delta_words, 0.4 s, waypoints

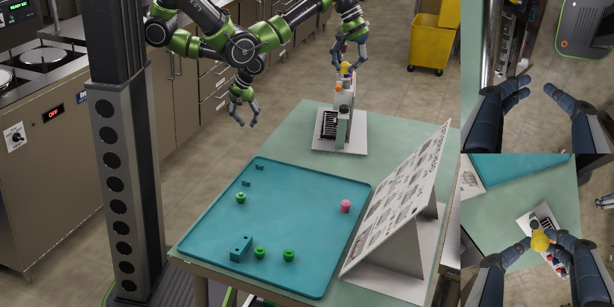R 350 573 1466, -6 100 5, -78 -8 62, 14, tips 0 -14 144, 12 19 146, -12 14 146. L 60 862 1663, 19 98 -4, -96 19 20, 20, tips 0 19 145, 12 -18 147, -12 -18 147. Base. Camera 1772, 0 51 86, 100 0 0

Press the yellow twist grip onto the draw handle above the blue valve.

R right 20 up 33 away 108 tipaway 1 ccw 8 close 13t500517493i500482493m500484494 L right 0 open 1t500500500i500500500m500500500 B500500500
